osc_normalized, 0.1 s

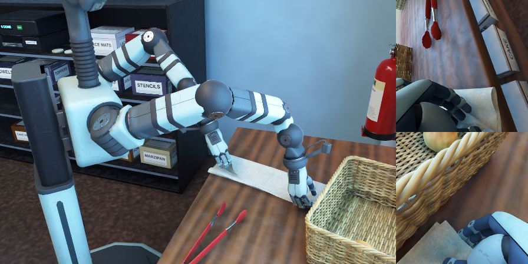R 558 -466 26, 63 -1 -78, -68 -50 -54, 18, tips 13 24 104, 18 55 105, 3 55 105, -10 55 102. L 413 -179 32, 37 16 -92, 11 97 22, 20, tips 12 -23 104, 18 -56 105, 3 -56 105, -11 -56 102. Camera -61 -1083 673, 36 81 -46, 91 -42 -4

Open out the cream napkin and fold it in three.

[-0.031, -0.014, 0.014, -0.006, 0.008, 0.000, 0.40, 0.000, 0.000, 0.000, 0.000, 0.000, 0.000, 0.000, 0.000, 0.000, 0.000, 0.006, 0.000, -0.018, -0.011, 0.022, 0.000, 0.000, 0.000, 0.38, 0.000, 0.000, 0.000, 0.000, 0.000, 0.000, 0.000, -0.009, 0.000, 0.000, 0.000, 0.000]
